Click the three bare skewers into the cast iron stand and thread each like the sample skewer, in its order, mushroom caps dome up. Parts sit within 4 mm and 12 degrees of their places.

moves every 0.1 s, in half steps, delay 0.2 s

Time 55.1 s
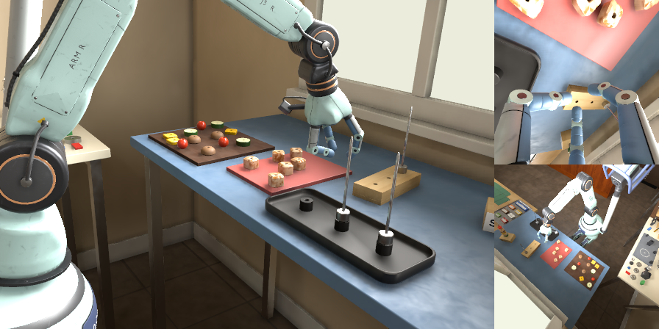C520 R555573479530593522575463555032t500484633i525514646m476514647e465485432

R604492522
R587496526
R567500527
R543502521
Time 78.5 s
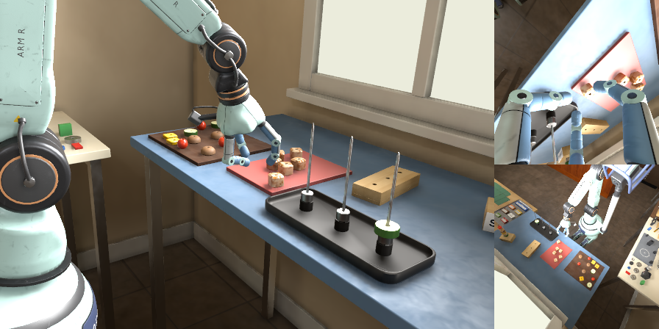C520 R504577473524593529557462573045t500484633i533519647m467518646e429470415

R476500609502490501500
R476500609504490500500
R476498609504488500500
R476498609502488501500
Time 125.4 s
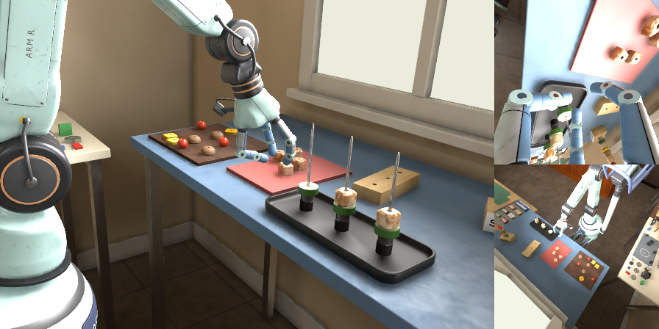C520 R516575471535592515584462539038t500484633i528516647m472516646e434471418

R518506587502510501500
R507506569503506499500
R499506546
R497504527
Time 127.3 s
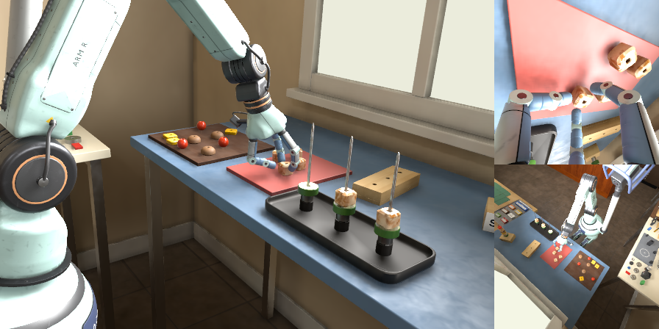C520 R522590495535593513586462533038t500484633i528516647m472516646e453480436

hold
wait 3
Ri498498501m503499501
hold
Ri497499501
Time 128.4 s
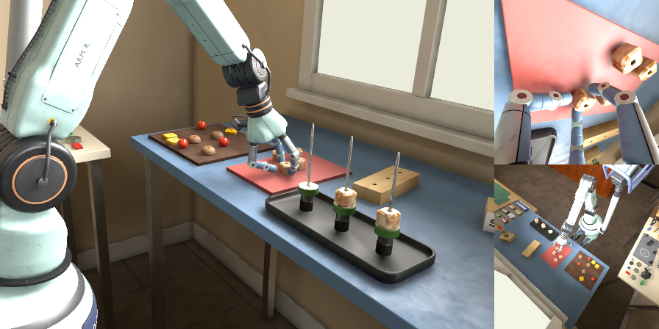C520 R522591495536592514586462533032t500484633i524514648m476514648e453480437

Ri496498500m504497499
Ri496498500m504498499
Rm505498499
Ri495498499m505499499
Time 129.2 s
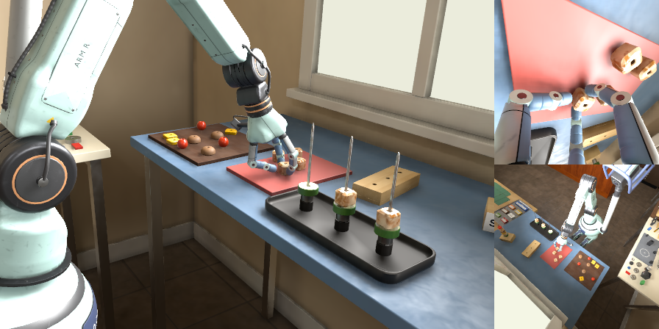C520 R522591495536592514586462533027t500484633i520511647m478512647e453480436

R506428468500492500500
R508422447500490500500
R510422432500488500500
R510422428500488500500
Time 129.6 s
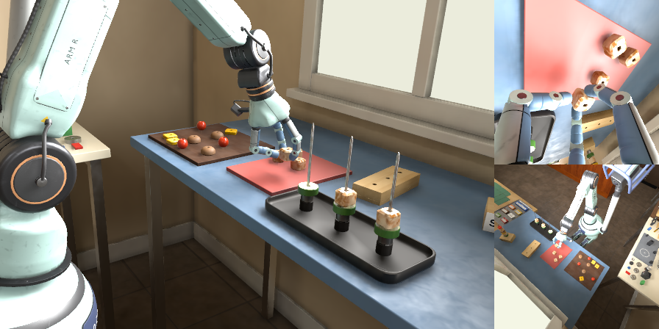C520 R523577489535592516584461538026t500484633i520511647m479512648e446475428

R512424429500490500500
R511424431499490502500
R511426431497488501500
R512424429498488499500
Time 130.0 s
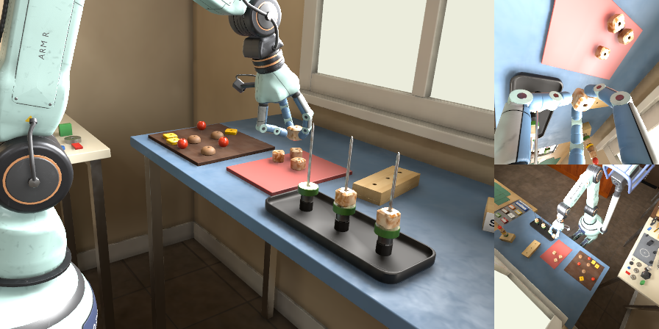C520 R526560473533592520580461545026t500484633i520511647m479512648e435471419

R512424429500490500500
R514428430499490502500
R513452436497492501500
R511478446498496499500
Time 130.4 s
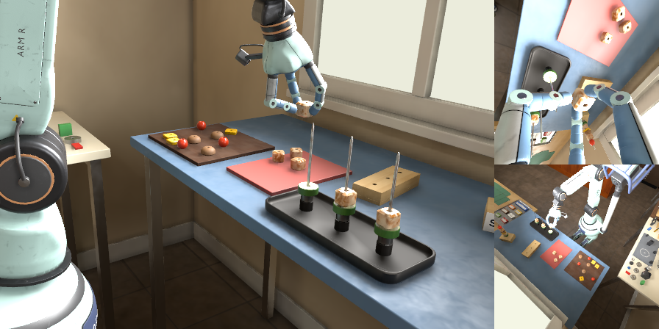C520 R528543457531592523576461552026t500484633i520511647m479512648e427470416

R506494461
R502502475
hold
R502502496
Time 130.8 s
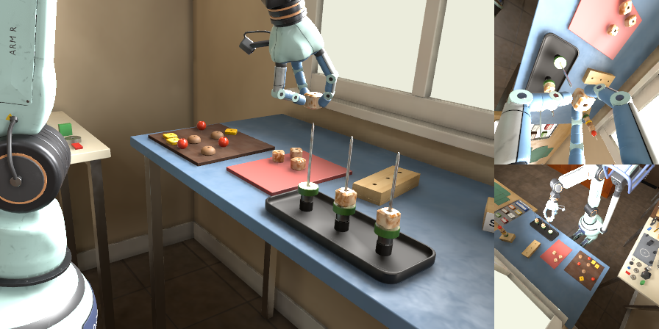C520 R529540449531592523575461554026t500484633i520511647m479512648e426470416

hold
R500500500
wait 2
R500516500500504500500
R500530500500508500500
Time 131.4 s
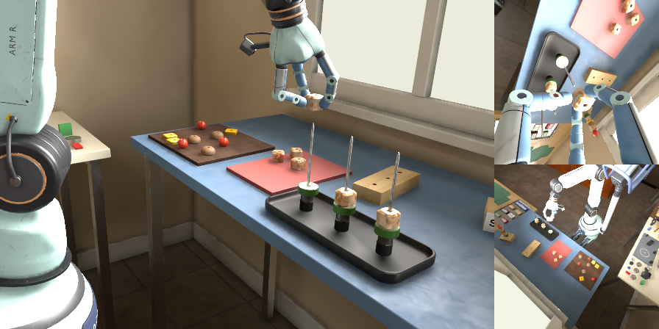C520 R530541448531592522575461554026t500484633i520511647m479512648e426470416

R499530502
R499524502500502500500
R500520500
R500524500
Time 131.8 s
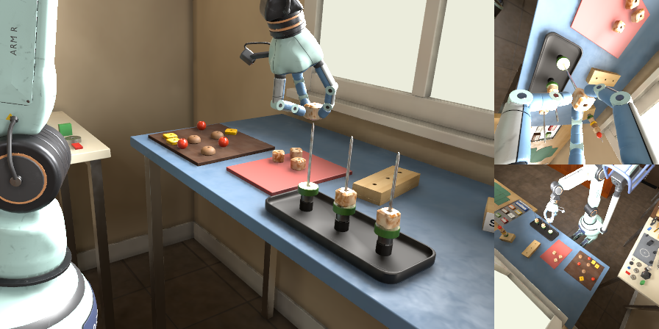C520 R530546448532592521577462551026t500484633i520511647m479512648e427470416

R500538500
R500554500
R500568500
R500578500
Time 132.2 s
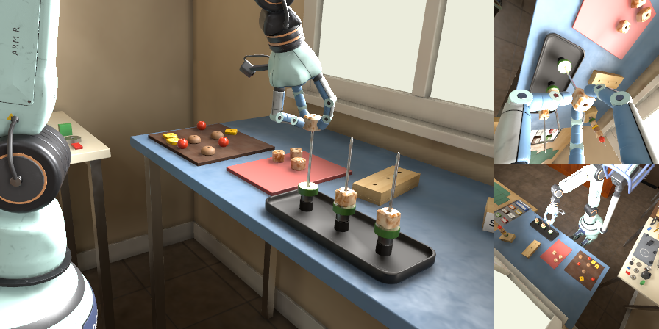C520 R530552448532592521577461551026t500484633i520511647m479512648e428470417

R498580499
R498576499
R498562499
R500542500
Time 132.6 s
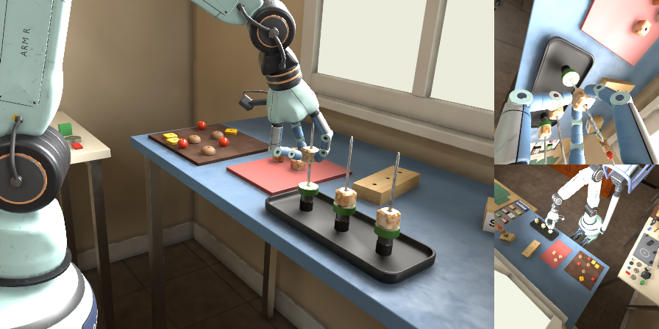C520 R530570448532592521577462551026t500484633i520511647m479513648e436471418

R500522500
hold
hold
hold
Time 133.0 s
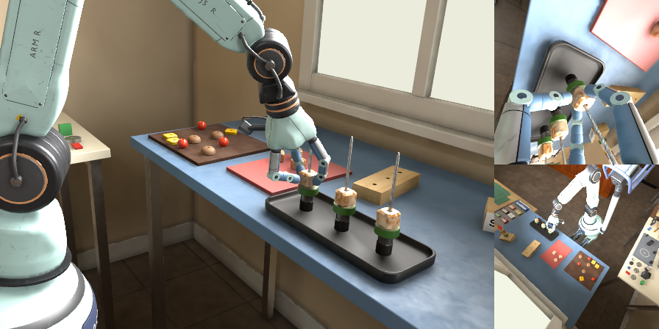C520 R530578448532592521577462551026t500484633i520511647m479513648e439472419

Ri503502500m497502500
hold
Rm497502500
Ri503502500
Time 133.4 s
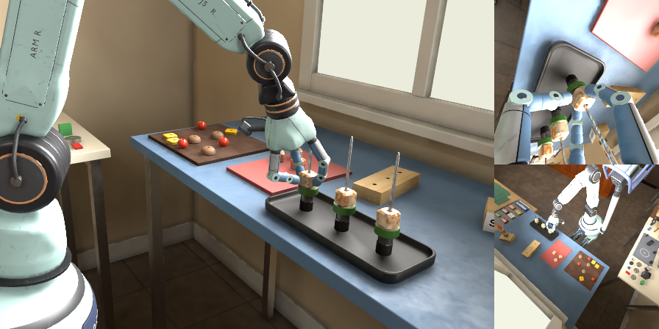C520 R530578448532592521577461551028t500484633i521512647m477513648e439472419

Ri502501500
Rm500500499
Ri500501499
Ri500501499
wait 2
R474488484t500485504i504502487m496502487
R449478477t500481503
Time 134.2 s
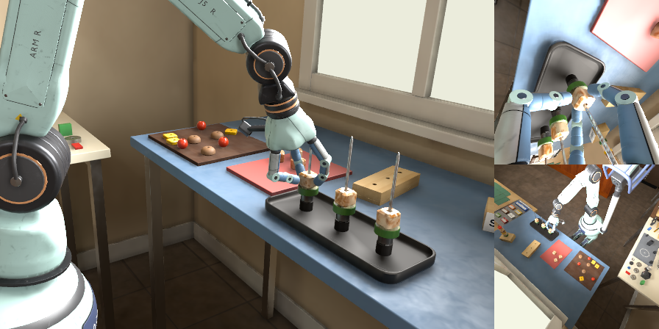C520 R530578448532592521577461551032t500484633i524514647m476514647e439472419

R439478510498498504500
R439488554495498507500
R449496585494498508500i502501499
R457500597494498508500t500501498
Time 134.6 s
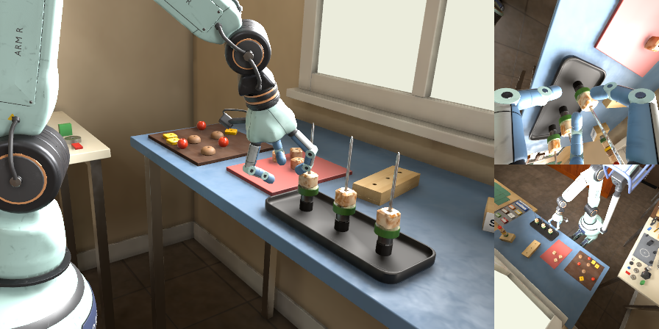C520 R517574451530593520577464552049t500466637i527516634m472516634e428470416

R462504601496496509500t500501500i498499499m502499499
R463504604496496509500t500502498i501500500m500500499
R460504605496498509500i501500500
R461504603497498507500m499500500
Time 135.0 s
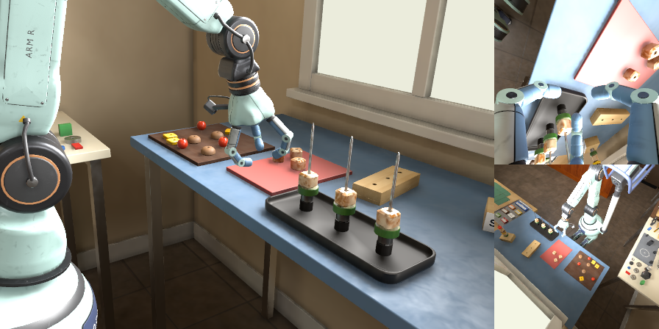C520 R509575469525595517578470555049t500466636i527516633m473516633e431470416

R461504603497496507500
R461504603496496509500
R461504603496496509500
R459504602497496507500
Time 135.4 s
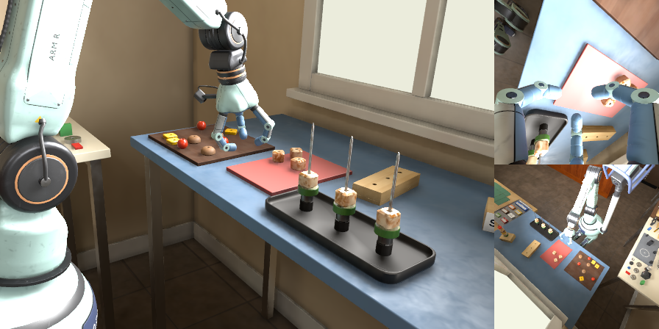C520 R499575495519597512579477557049t500467634i528516633m472516633e441473426

R455504601497498507500
R453506597496498509500
R445506594496496509500
R438504591497496507500
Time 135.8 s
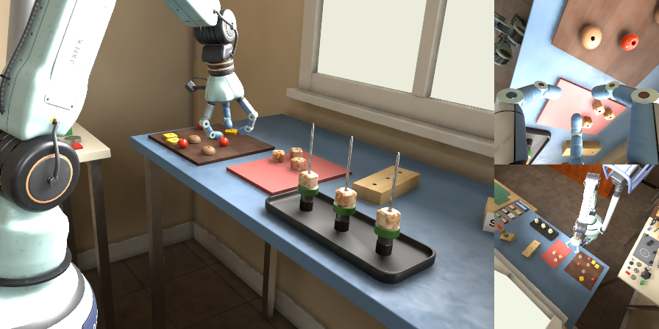C520 R489576516513599509579484559049t500467634i528516633m472516633e446478440

R430504583497498507500
R424504578494498508500
R421504574494496508500
R419504574496496509500
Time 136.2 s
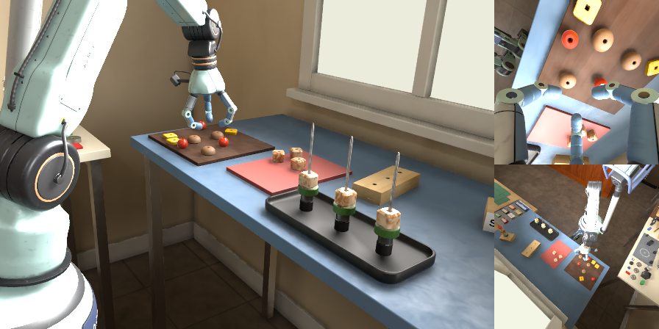C520 R474577535507600504578491561049t500467634i529516633m472516633e446484454

R418504571497498507500
R422504568497498507500
R434506560497498507500
R449508550
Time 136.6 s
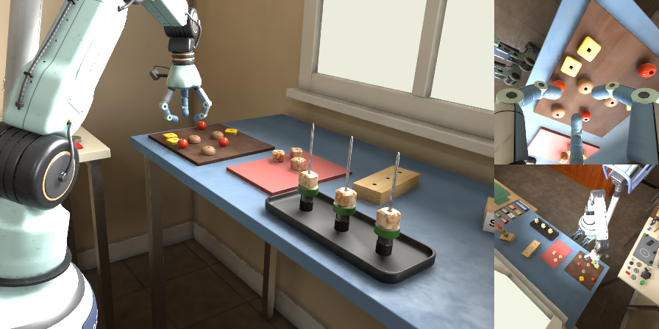C520 R458578549503600501577497563049t500467634i529516633m472516633e443489464

R469506535
R484504521
R494504508
R499502502
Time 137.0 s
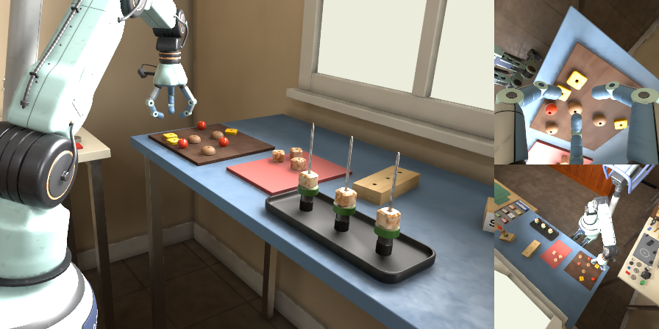C520 R448579559500600500577500564049t500467634i529516633m472516633e439496475

R500500500
hold
hold
R500520500
R500540500
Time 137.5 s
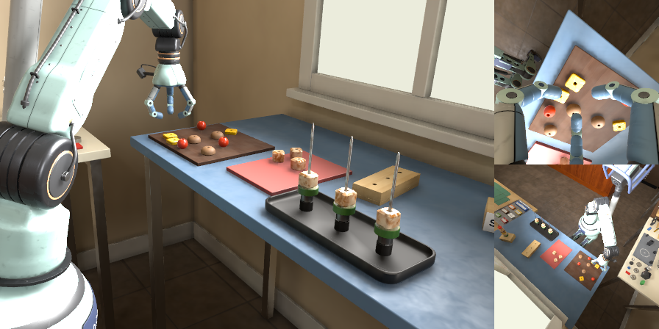C520 R448579559500600500577500564049t500467634i529516633m472516633e438496475

R500548500
R499546497
R498538499
R500530500
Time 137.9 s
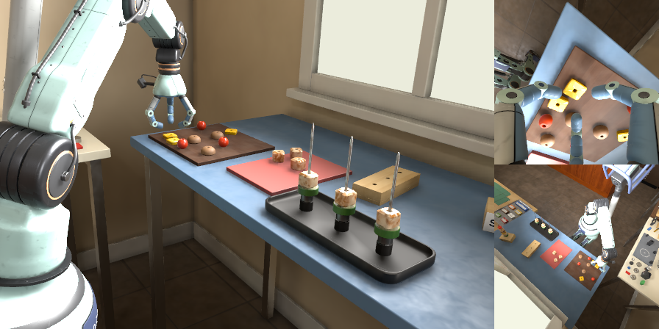C520 R448589559500600500577500564049t500467634i529516633m472516633e439498477

R500522500
R500516500
hold
R500502500
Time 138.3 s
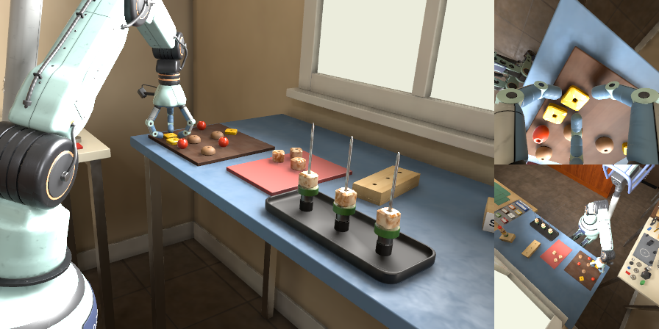C520 R447594559500600500577500564049t500467634i529516633m472516633e439500478

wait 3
Rt500505499i495498499m504498499
hold
hold
Ri496497500m504498500
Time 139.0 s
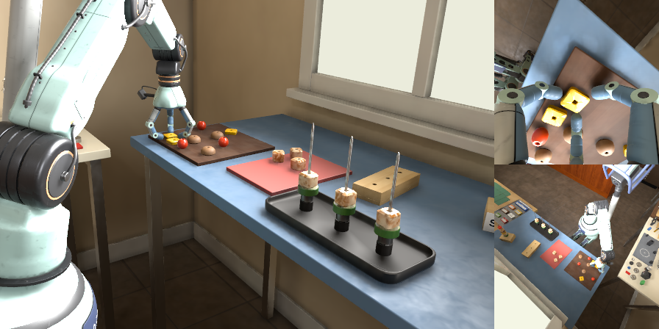C520 R447594559500600500577500564045t500470633i527515633m473515633e439500478

Rt500507500i496497500m504498500
Ri496497500m504498500
Rt500502500i496498500m504498500
Rt500500498i496498498m503498498
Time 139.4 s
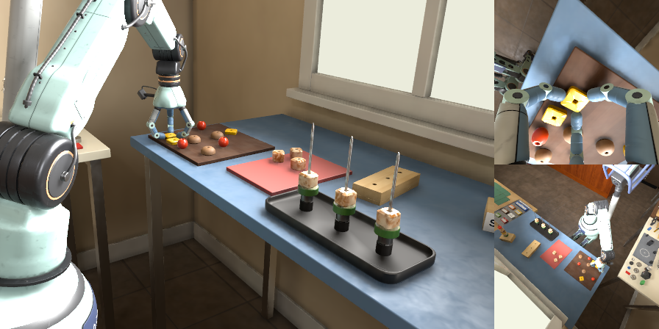C520 R447594559500600500577500564034t500476633i522512633m478513633e439500478

Rt500502497i493496496m507496496
Rt500505496i490495493m509495494
Ri490496494
Rt500505498m509496495
Ri491496495
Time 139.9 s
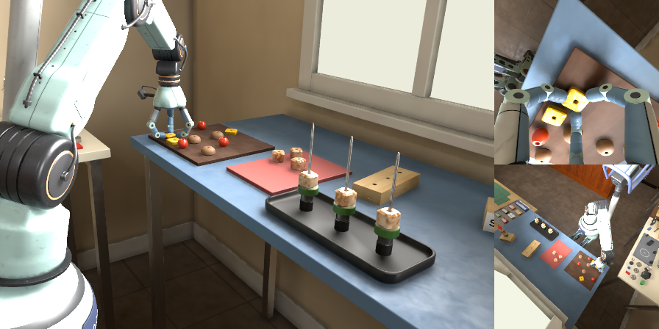C520 R447594559500600500577500564033t500476631i521511632m478512632e439500478

Rm510496495
Rt500504498
R503484497
R509458491
R526444472
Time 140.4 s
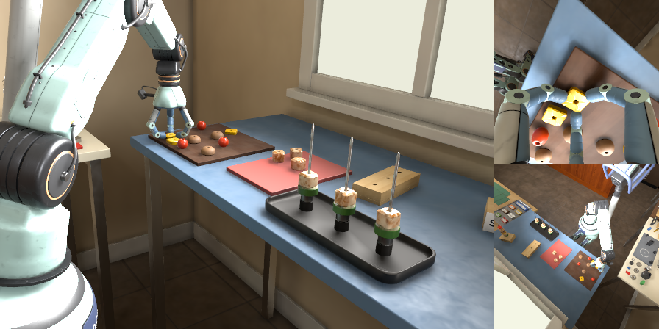C520 R448593559500600500577500564032t500476631i521511632m478512632e439499478

R548450445
R566460426
R572466421
R572468421497502501500
